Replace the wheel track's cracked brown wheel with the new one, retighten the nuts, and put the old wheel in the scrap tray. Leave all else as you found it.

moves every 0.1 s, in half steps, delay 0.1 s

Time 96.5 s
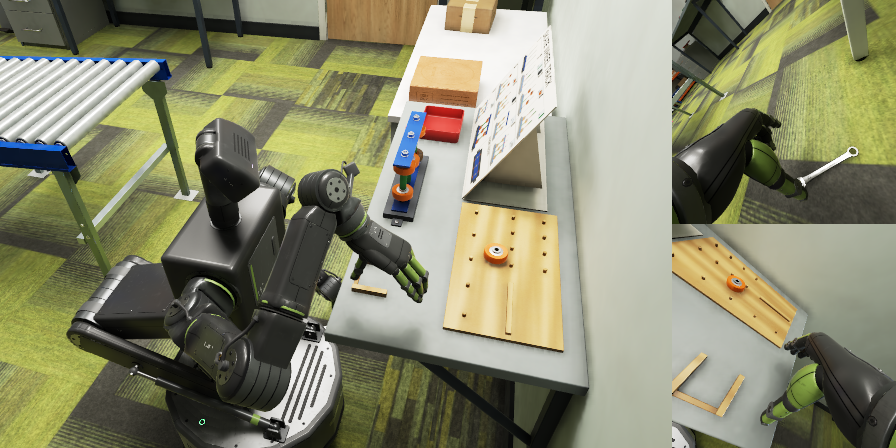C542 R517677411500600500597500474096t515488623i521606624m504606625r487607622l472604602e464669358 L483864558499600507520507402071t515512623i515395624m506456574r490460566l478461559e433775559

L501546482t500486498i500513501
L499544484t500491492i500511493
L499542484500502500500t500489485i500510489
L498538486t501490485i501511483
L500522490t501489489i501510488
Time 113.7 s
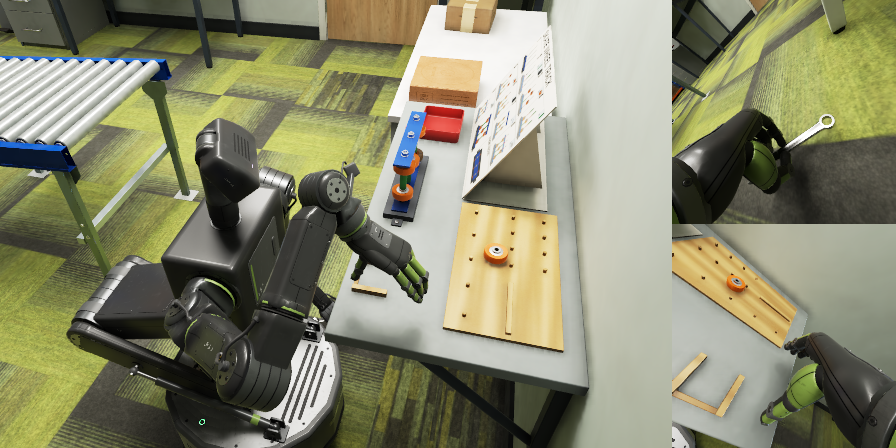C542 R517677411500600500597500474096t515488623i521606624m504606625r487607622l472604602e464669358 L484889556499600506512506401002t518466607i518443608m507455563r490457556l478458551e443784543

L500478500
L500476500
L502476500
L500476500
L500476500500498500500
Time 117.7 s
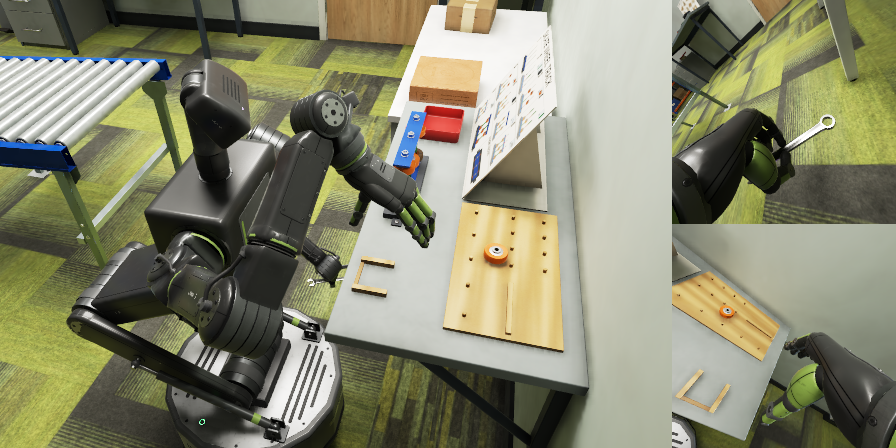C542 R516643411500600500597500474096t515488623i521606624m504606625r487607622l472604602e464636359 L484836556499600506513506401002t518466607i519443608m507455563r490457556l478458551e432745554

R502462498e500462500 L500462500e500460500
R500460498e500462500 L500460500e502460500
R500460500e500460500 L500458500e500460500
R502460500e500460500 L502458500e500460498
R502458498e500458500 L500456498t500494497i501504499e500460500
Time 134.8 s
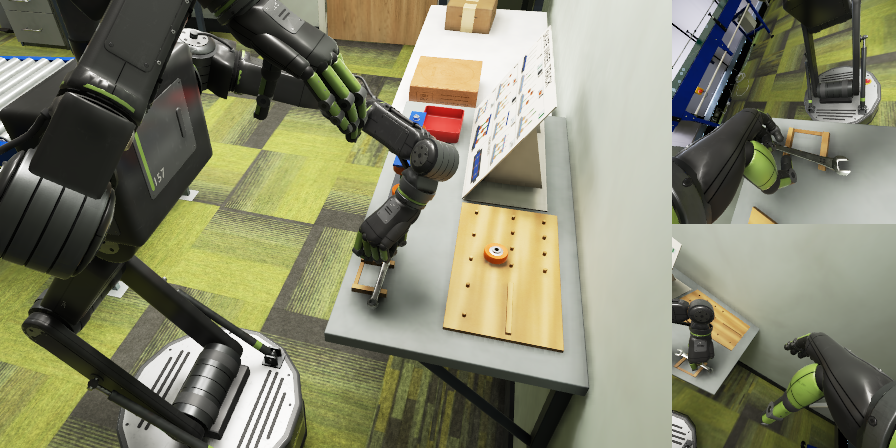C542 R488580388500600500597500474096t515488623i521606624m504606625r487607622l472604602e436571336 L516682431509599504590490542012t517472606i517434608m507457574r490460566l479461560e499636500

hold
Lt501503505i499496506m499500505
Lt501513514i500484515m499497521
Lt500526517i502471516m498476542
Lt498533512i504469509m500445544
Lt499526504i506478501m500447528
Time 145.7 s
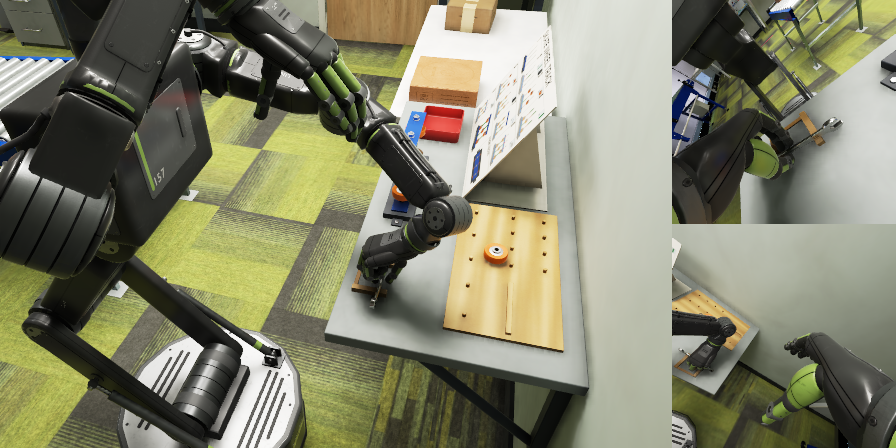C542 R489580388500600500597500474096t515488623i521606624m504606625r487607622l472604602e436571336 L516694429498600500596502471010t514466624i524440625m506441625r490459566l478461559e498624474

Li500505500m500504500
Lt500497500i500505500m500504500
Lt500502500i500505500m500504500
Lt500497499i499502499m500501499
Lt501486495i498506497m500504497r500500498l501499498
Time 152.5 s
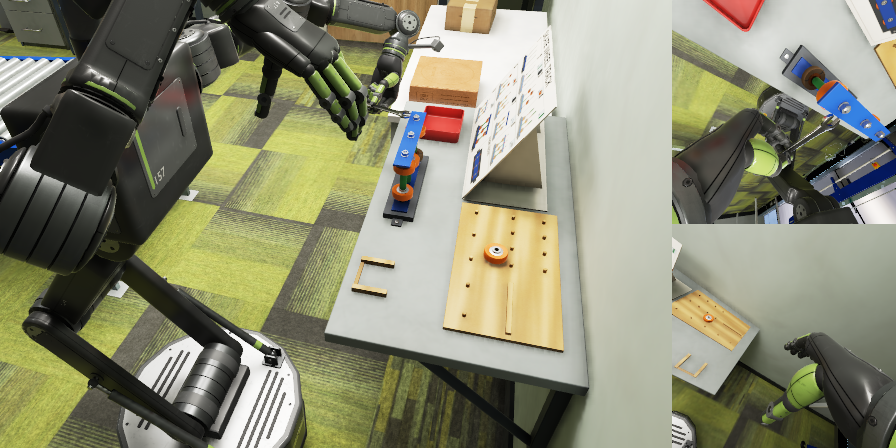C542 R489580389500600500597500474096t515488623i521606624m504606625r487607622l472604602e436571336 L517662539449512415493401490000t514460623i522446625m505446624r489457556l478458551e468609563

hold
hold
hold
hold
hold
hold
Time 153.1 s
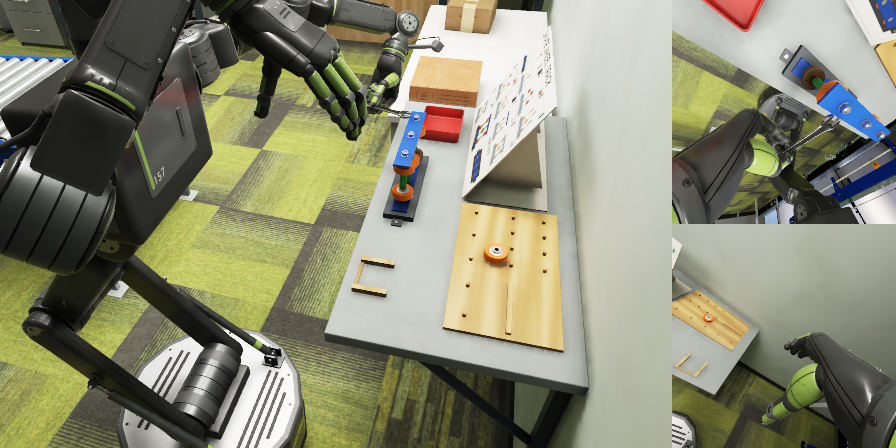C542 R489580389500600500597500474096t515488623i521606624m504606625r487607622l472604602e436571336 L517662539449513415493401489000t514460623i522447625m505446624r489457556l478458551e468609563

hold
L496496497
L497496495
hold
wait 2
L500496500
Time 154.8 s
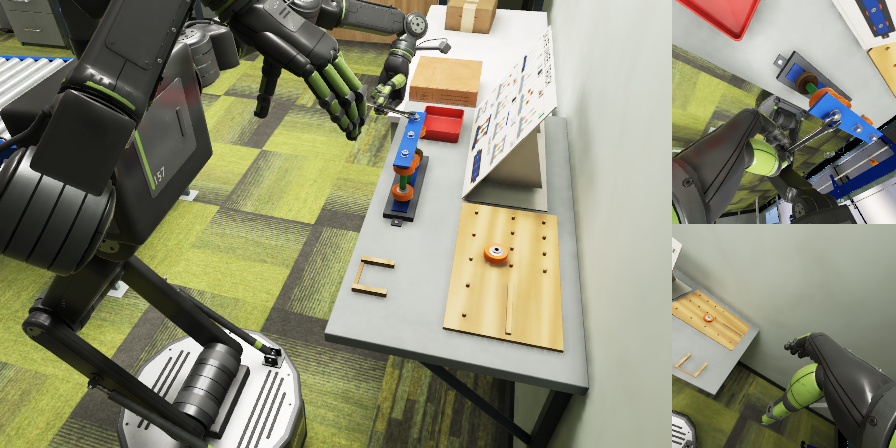C542 R489580389500600500597500474096t515488623i521606624m504606625r487607622l472604602e436571336 L521662538448511415494401491000t514460623i522447625m505446624r489457556l478458551e473610559

L501496494
L503498494
L505498495
hold
hold
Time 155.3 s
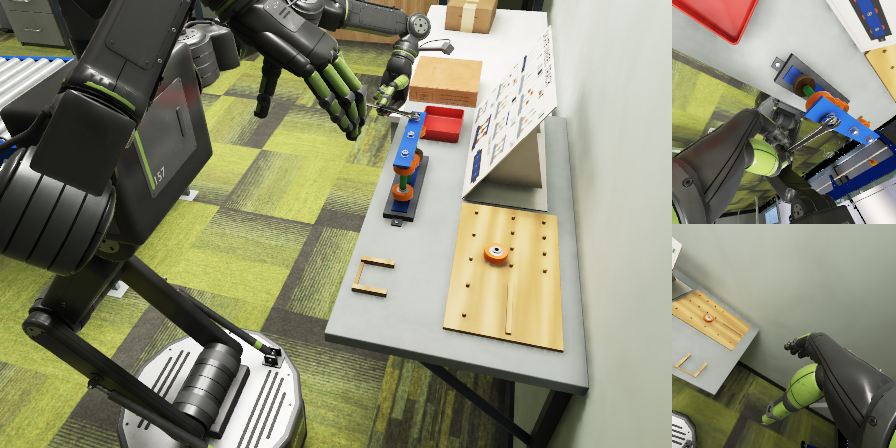C542 R489580389500600500597500474096t515488623i521606624m504606625r487607622l472604602e436571336 L523662537448510415494401491000t514460623i522447625m505446624r489457556l478458551e475610558

hold
hold
L500498500498502502500
L500500500495500503500
L492500490497486504500
L483498483500470502500
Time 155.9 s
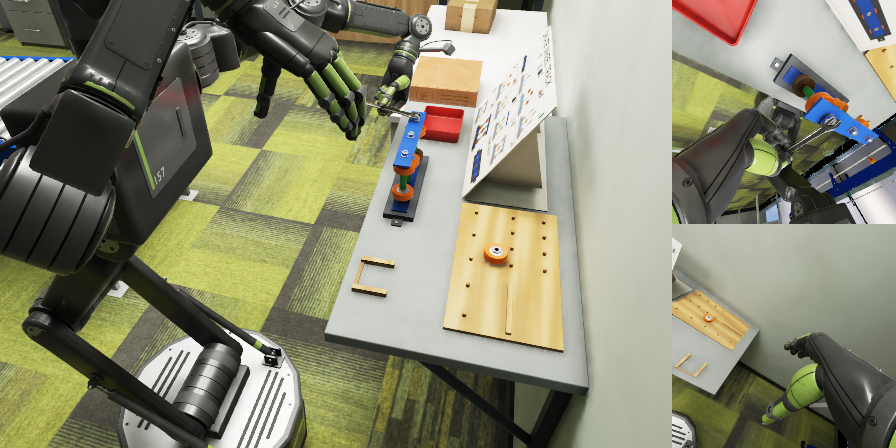C542 R489580389500600500597500474096t515488623i521606624m504606625r487607622l472604602e436571336 L523662537447508415495400493000t514460623i522447625m505446624r489457556l478458551e476611557

L479494478500464500500
L480494472500464500500
L481496468500464500500
L482496466500462500500
L484496465500462500500
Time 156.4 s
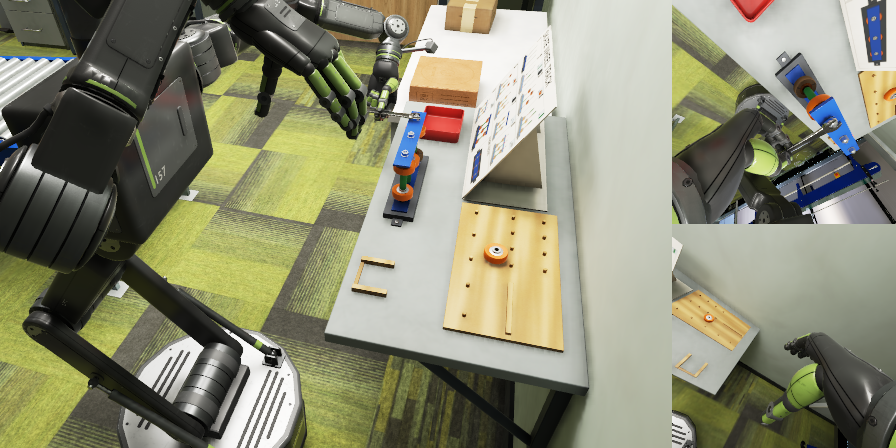C542 R489580389500600500597500474096t515488623i521606624m504606625r487607622l472604602e436571336 L521662532476508403498400492000t514460623i522447625m505446624r489457556l478458551e458611569

L485496467500464500500
L489498470500464500500
L491498470500462500500
L493498470500462500500
L493498470500466500500
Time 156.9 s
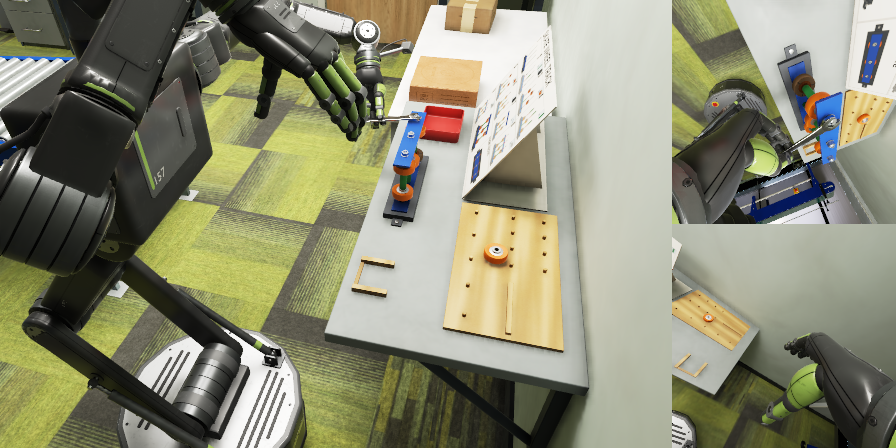C542 R489580388500600500597500474096t515488623i521606624m504606625r487607622l472604602e436571336 L520662523511508401501400492000t514460623i522447625m505446624r489457556l478458551e440614575

L486496473500478500500
L477496480500496500500
L471490491502522500500
L474484499500544500500
L481482503500558500500
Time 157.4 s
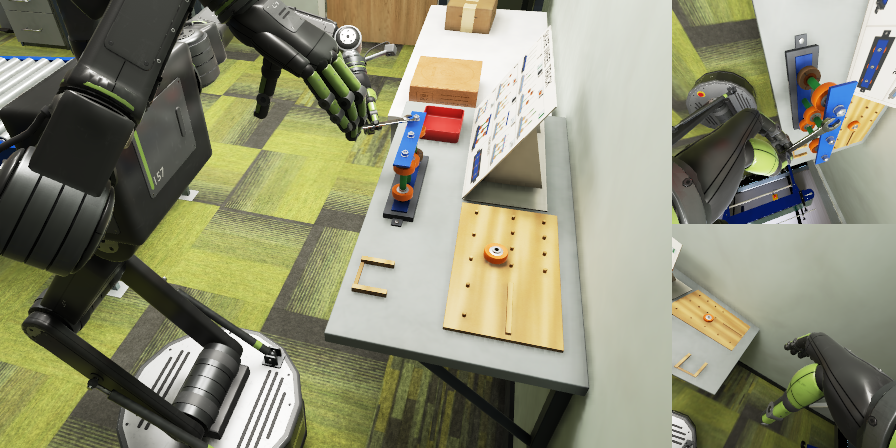C542 R488580388500600500597500474096t515488623i521606624m504606625r487607622l472604602e436571336 L515661518520508402502400492000t514460623i522447625m505446624r489457556l478458551e432615576

L487484504500564500500
L497490504500564500500
L508498503500564500500
L514506500498556498500
L516512499498544498500
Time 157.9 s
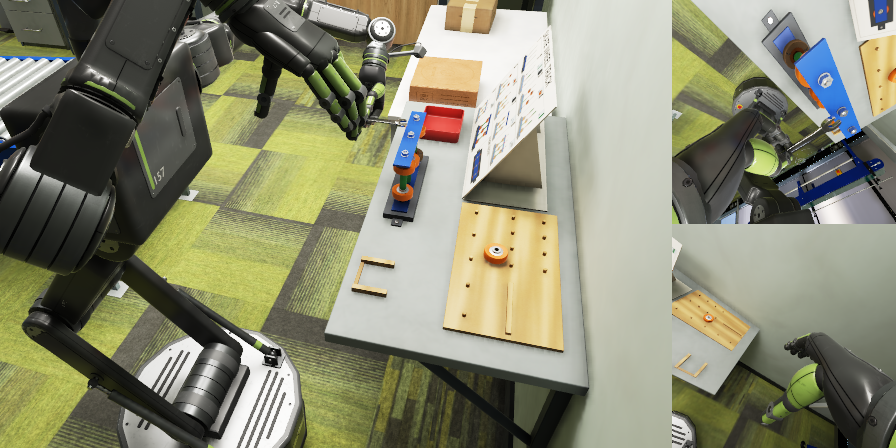C542 R489580389500600500597500474096t515488623i521606624m504606625r487607622l472604602e436571336 L512659520465508407498400492000t514460623i522447625m505446624r489457556l478458551e453611571

L508508499500526500500
hold
L496496499
hold
hold
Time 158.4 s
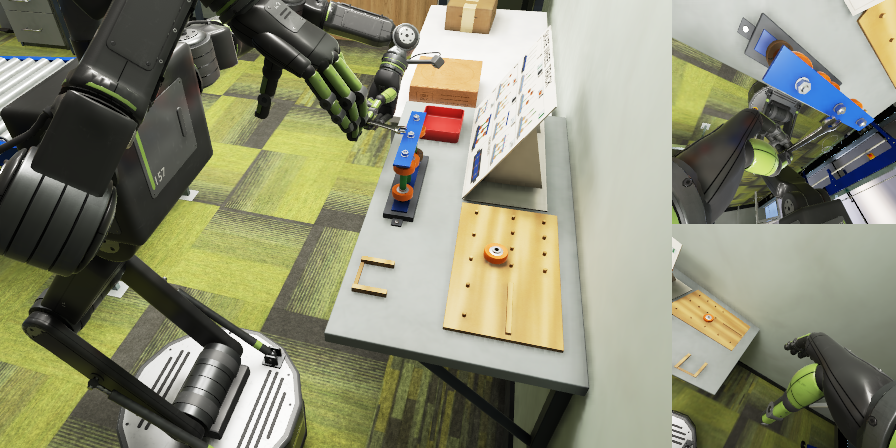C542 R489580389500600500597500474096t515488623i521606624m504606625r487607622l472604602e436571336 L513661520446507416496400494000t514460623i522447625m505446624r489457556l478458551e464611566

hold
hold
hold
L498498500
hold
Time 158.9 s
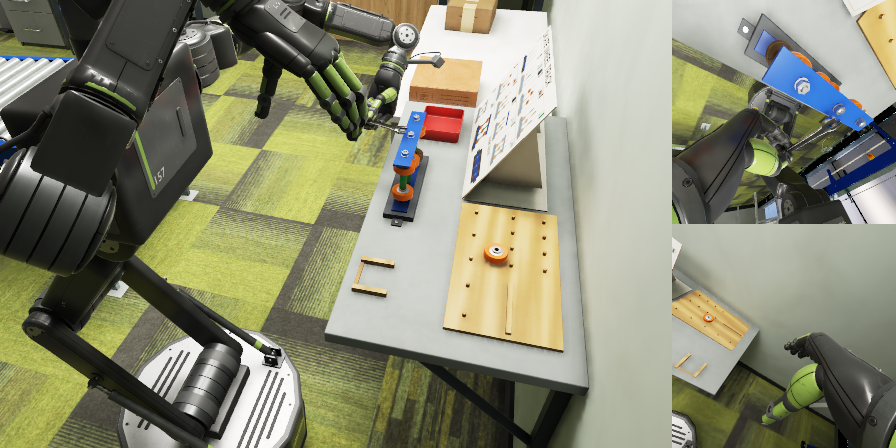C542 R489580389500600500597500474096t515488623i521606624m504606625r487607622l472604602e436571336 L513661520446508416496400494000t514460623i522447625m505446624r489457556l478458551e464611566

hold
hold
L498500498
Re500500500 L500504498502498498500e505494497
L503506496502496498500
L505502497
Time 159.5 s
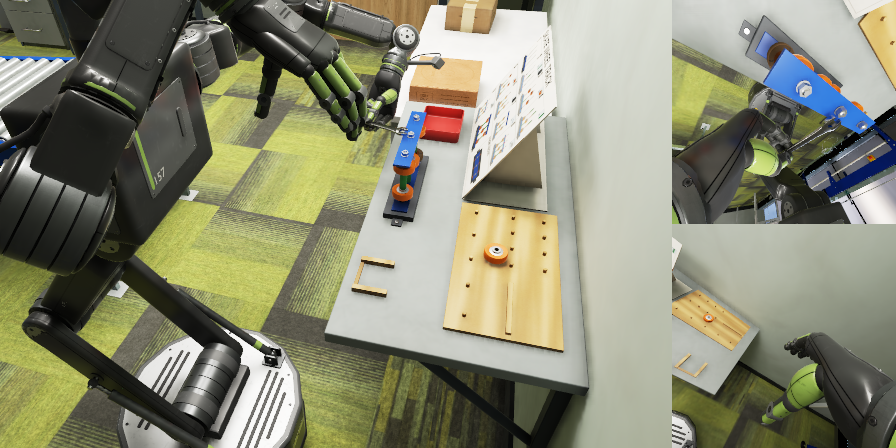C542 R489580389500600500597500474096t515488623i521606624m504606625r487607622l472604602e436571336 L514662520447509415495400493000t514460623i522447625m505446624r489457556l478458551e465610565

L503500496
L505496497
L505496497
L498496498
L494498499
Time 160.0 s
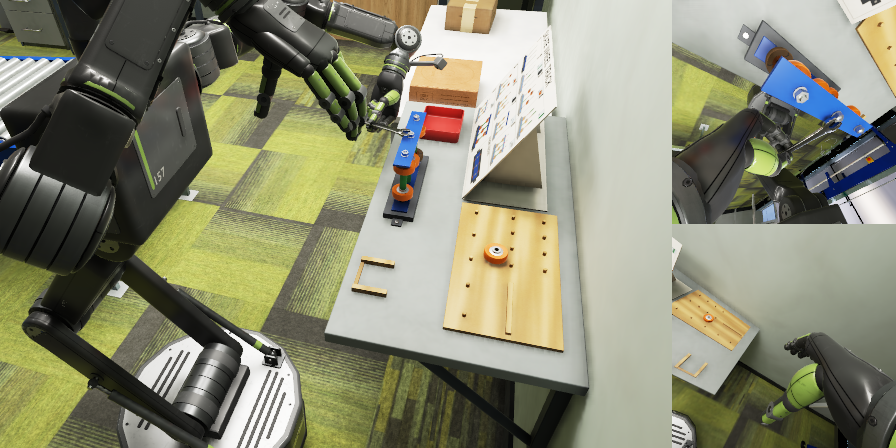C542 R489580389500600500597500474096t515488623i521606624m504606625r487607622l472604602e436571336 L516662520448509415495400493000t513460623i522447625m505446624r489457556l478458551e466610564

hold
hold
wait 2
L498496500
L498496502498500500500
L498498502498500502500
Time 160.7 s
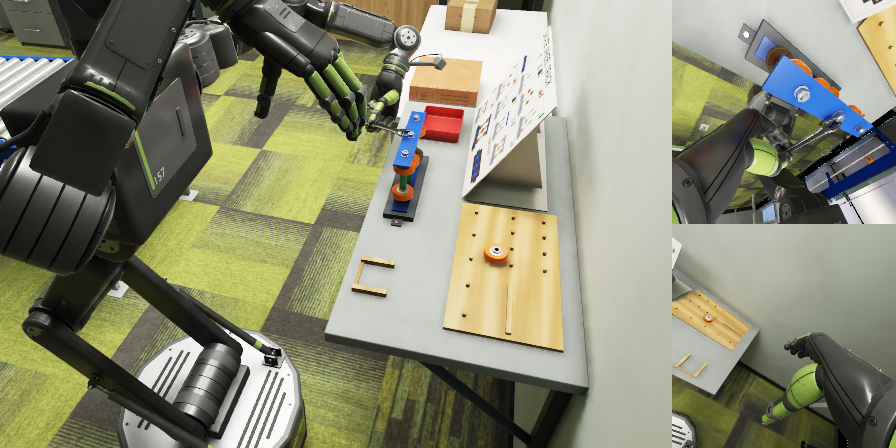C542 R489580389500600500597500474096t515488623i521606624m504606625r487607622l472604602e436571336 L515662520448509415495400493000t513460623i522447625m505446624r489457556l478458551e466610565

L498500500498500502500
L498498498
L499496496500498500500
L501496496
L503498496500498500500
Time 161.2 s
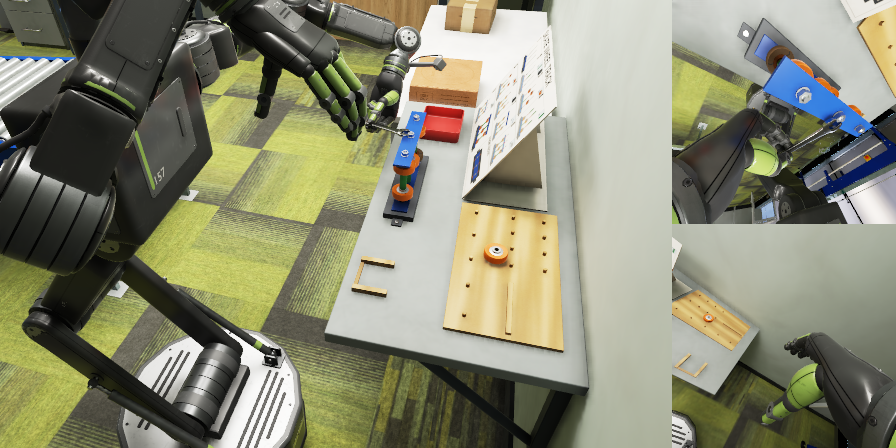C542 R489580389500600500597500474096t515488623i521606624m504606625r487607622l472604602e436571336 L515663520448507415497400494000t513460623i522447625m505446624r489457556l478458551e466610564

L503498496
L503498496
L505496497
L505496497
L505498497
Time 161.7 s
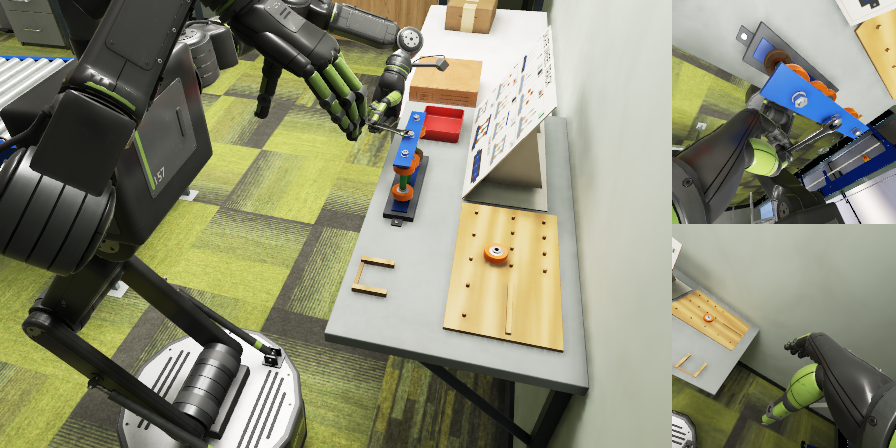C542 R489580389500600500597500474096t515488623i521606624m504606625r487607622l472604602e436571336 L517663519449507414497400494000t513460623i522447625m505446624r489457556l478458551e467610564

L505498497500502500500
hold
L500496498
hold
hold
L498498500
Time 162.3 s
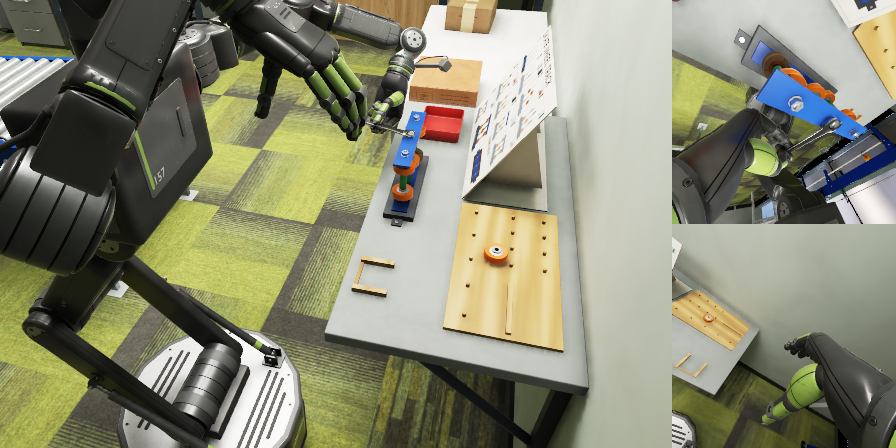C542 R489580389500600500597500474096t515488623i521606624m504606625r487607622l472604602e436571336 L518663519448507415497400494000t513460623i522447625m505446624r489457556l478458551e469611562

L496498497500498498500
L490498490500484498500
L483498481500470498500
L479498478500464500500
L480498476500464500500
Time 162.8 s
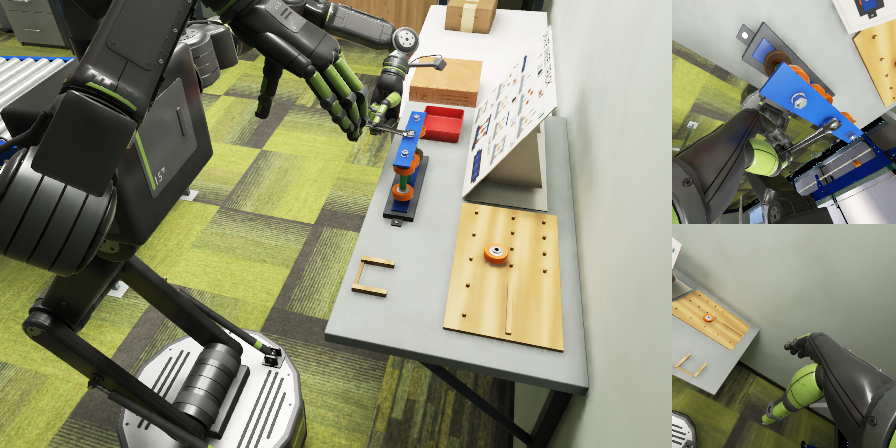C542 R489580389500600500597500474096t515488623i521606624m504606625r487607622l472604602e436571336 L517663517458507410496400493000t513460623i522447625m505446624r489457556l478458551e463611566

L481498470500464500500
L482496466498462500500i499512495m500509496
L484496465500462500500
L485496467500464502500
L489496468500464502500
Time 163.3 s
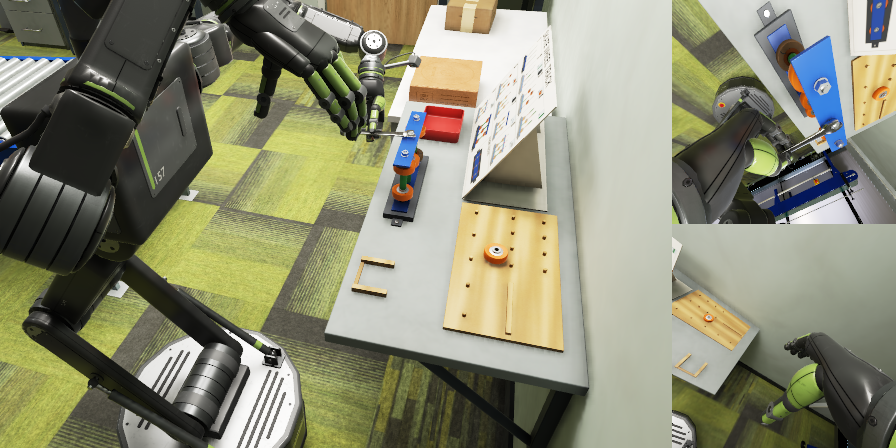C542 R488580389500600500597500474096t515488623i521606624m504606625r487607622l472604602e436571336 L515663510492507401499400493000t514460624i523447625m506446624r489457556l478458551e446612574

L493498470500462500500t502480491i498511495m499510495
L495498473500462500500
L494496475500466500500e461508505
L484496475500478500500
L475494479500496500500
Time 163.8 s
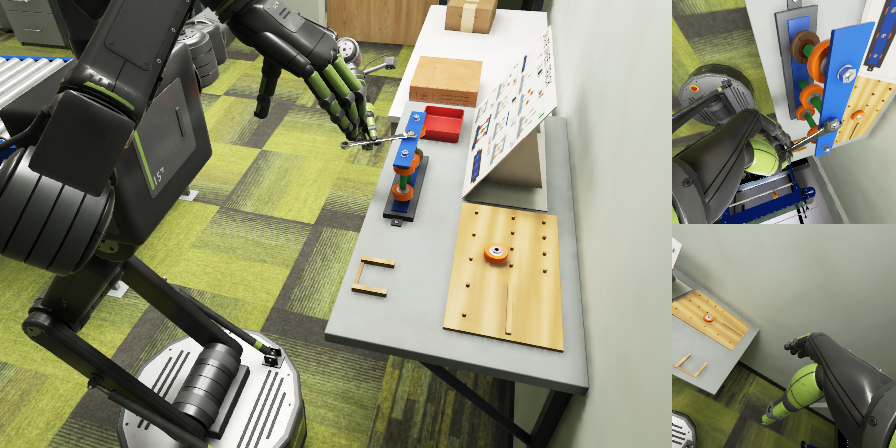C542 R489580388500600500597500474096t515488623i521606624m504606625r487607622l472604602e436571336 L515663503525507403502400493000t514460623i524447625m505446625r489457556l478458551e435614576

L471490489500522500500
L474484499500544498500
L479480504500558498500
L487482504500564500500
L500490502500564500500
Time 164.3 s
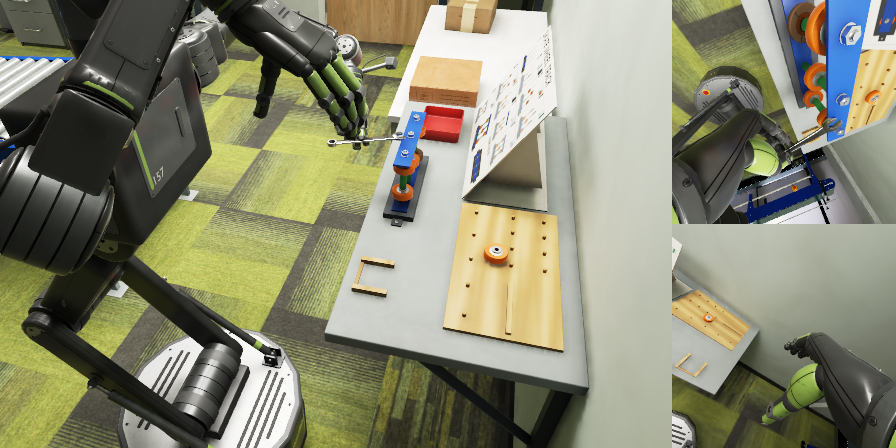C542 R488580389500600500597500474096t515488623i521606624m504606625r487607622l472604602e436571336 L507660501502507400500400493000t514460623i524447625m505446625r489457556l478458551e437614576

L508498501500564500500
L514506500500556500500
L514512498498544500500
L508508499500524500500
L500500498500508500500
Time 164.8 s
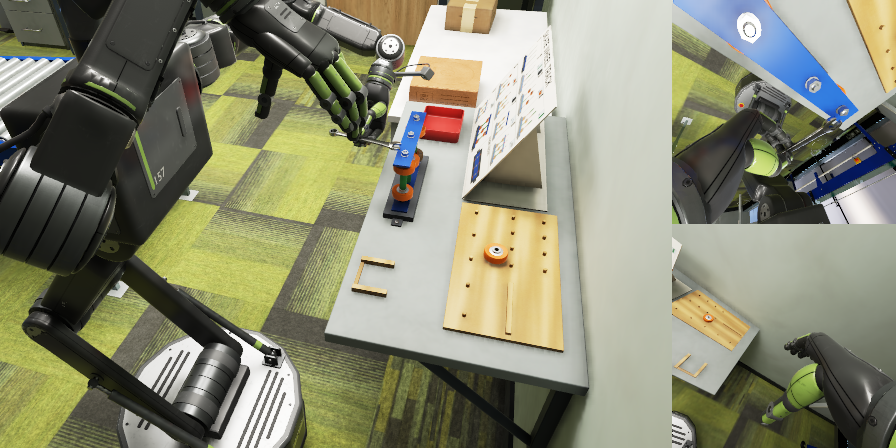C542 R489580388500600500597500474096t515488623i521606624m504606625r487607622l472604602e436571336 L508661502451507413497400494000t514460623i524447625m505446625r489457556l478458551e461611568

hold
hold
hold
hold
hold
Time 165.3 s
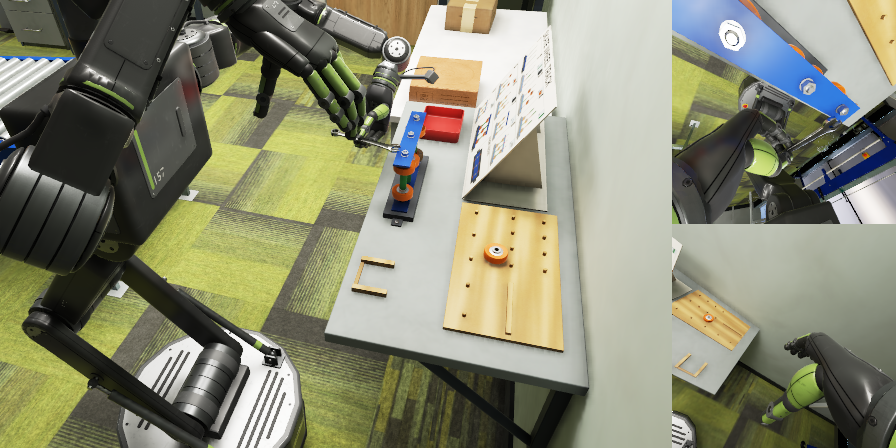C542 R488580389500600500597500474096t515488623i521606624m504606625r487607622l472604602e436571336 L508662502448506415497400495000t514460623i524447625m505446625r489457556l478458551e462611567

L500502498
L502506498500500498500
L503504496
L503500496
L505498497
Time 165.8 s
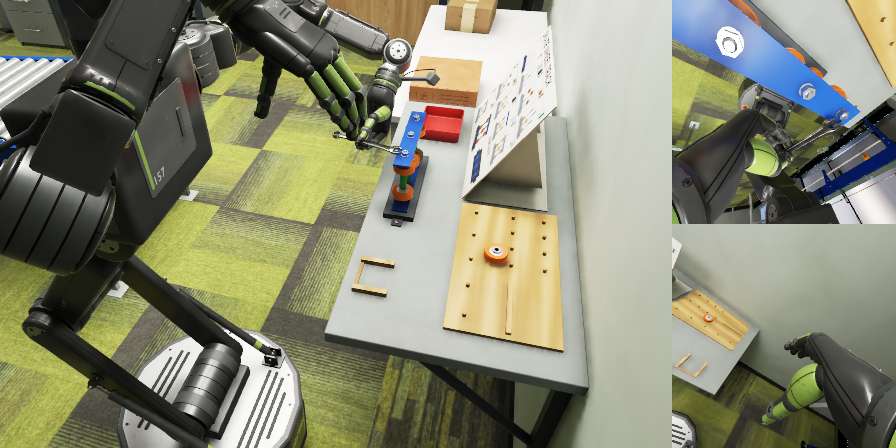C542 R489580389500600500597500474096t515488623i521606624m504606625r487607622l472604602e436571336 L509663502448507415496400495000t514460623i524447625m505446625r489457556l478458551e463611566

L505496497
L503496496t503480492m500509495
L505496497
L505498495
L494498499
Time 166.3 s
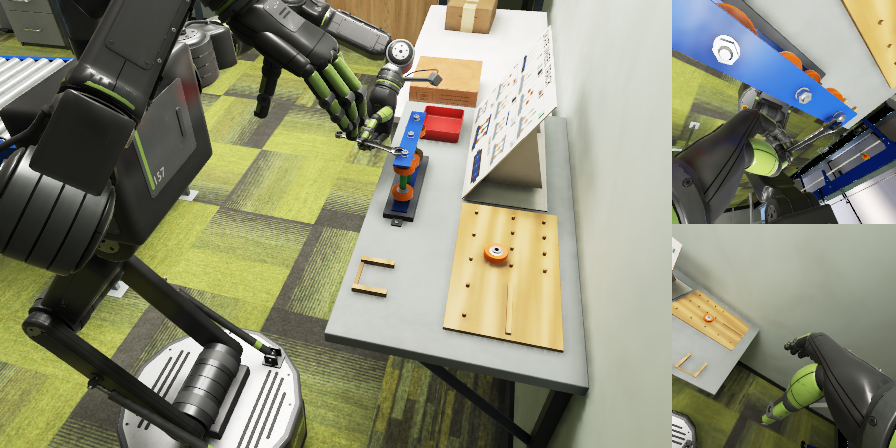C542 R489580389500600500597500474096t515488623i521606624m504606625r487607622l472604602e436571336 L511663502448507415496400495000t514460623i524447625m505446625r489457556l478458551e465611565

L491498503
hold
hold
hold
hold
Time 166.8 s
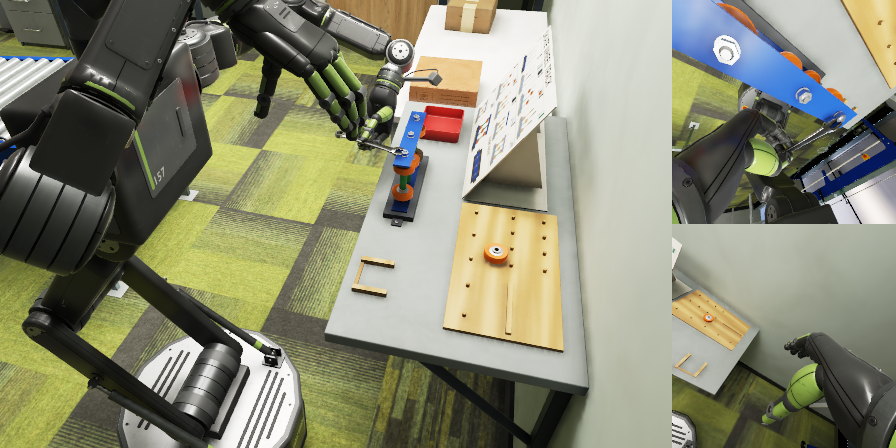C542 R489580389500600500597500474096t515488623i521606624m504606625r487607622l472604602e436571336 L510663502448507415496400495000t514460623i524447625m505446625r489457556l478458551e464611565

hold
L496498499498498502500
L496498499497498504500
hold
L498498498500498500500
L500498498500496500500
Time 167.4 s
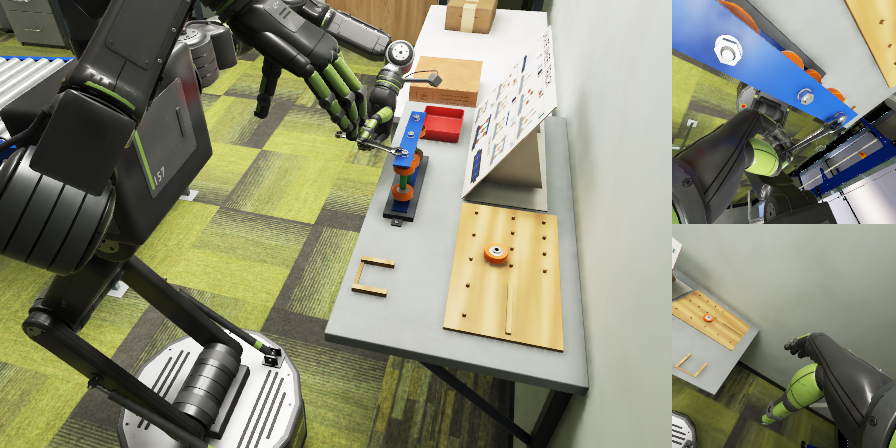C542 R489580389500600500597500474096t515488623i521606624m504606625r487607622l472604602e436571336 L510663502449505414498400496000t514460623i524447625m505446625r489457556l478458551e464611565

L503498496
L503496496
L505496497
L505496497
L505498497
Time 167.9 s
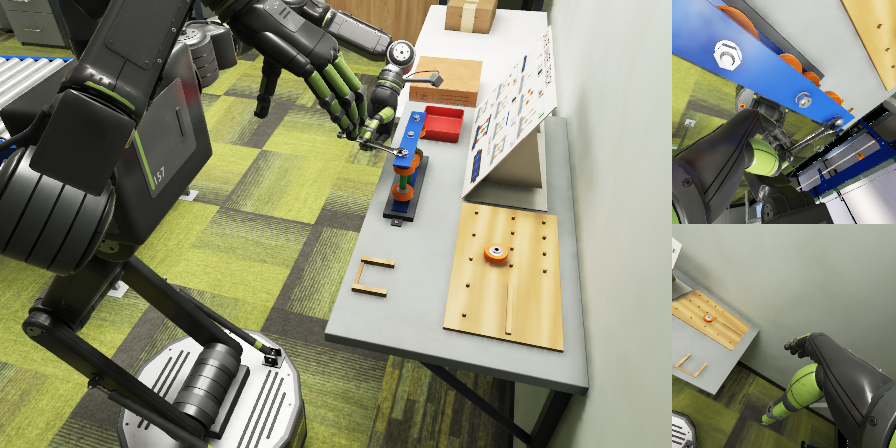C542 R489580389500600500597500474096t515488623i521606624m504606625r487607622l472604602e436571336 L511663501450505414498400496000t514460624i524447625m505446624r489457556l478458551e465611565

L504498499500502500500
L502498498
hold
hold
hold
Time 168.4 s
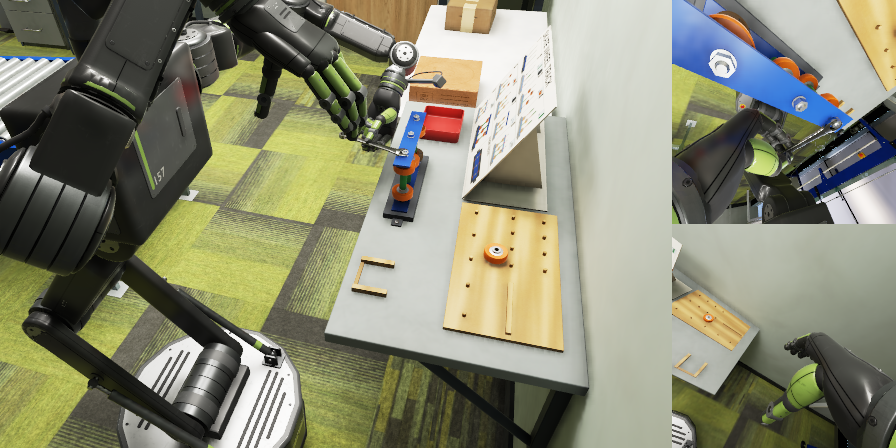C542 R489580389500600500597500474096t515488623i521606624m504606625r487607622l472604602e436571336 L512663501449505414498400496000t514460624i524447625m505446624r489457556l478458551e467611564

L498496498
L497494493500496498500
L490496486500482498500
L483498481500470498500
L479496478500464500500
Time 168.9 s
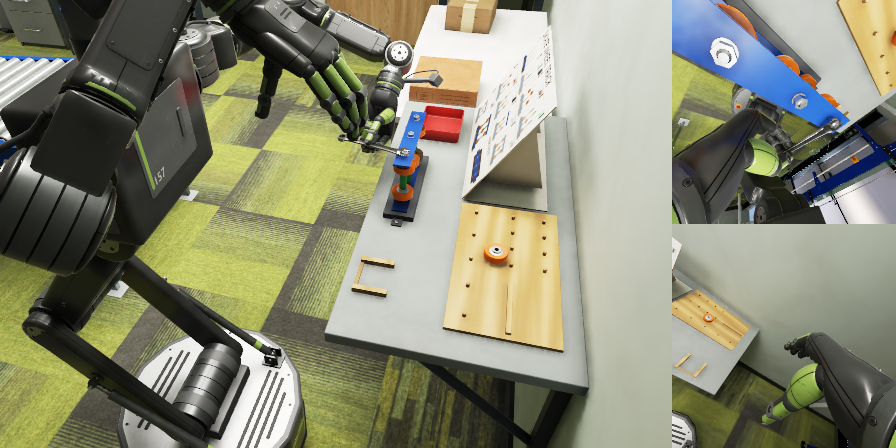C542 R489580388500600500597500474096t515488623i521606624m504606625r487607622l472604602e436571336 L512663499457505410498400495000t514460624i524447625m505446624r489457556l478458551e464611566

L479496472500464500500
L479496468500464500500
L482496464500462500500
L484496465500462500500
L485496467500464500500
